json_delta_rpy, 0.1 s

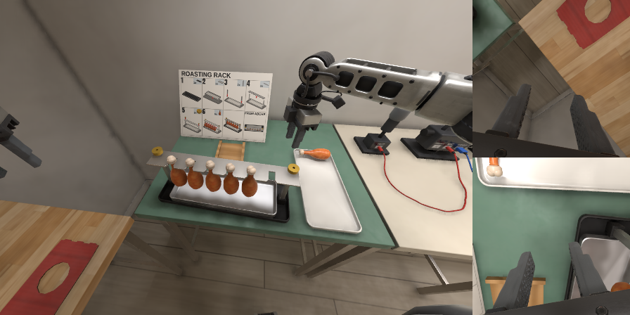R 504 -216 173, 0 1 -100, -100 -8 0, 40. L 367 437 252, 0 0 -100, -46 89 0, 45. Base. Head -4 46. Camera 120 -6 500, 69 -5 -72, -7 -100 0

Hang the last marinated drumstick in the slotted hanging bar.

{"right": {"position": {"x": 15.8, "y": -18.0, "z": -10.9}, "rotation": {"roll": 0.4, "pitch": 0.5, "yaw": -2.8}}}
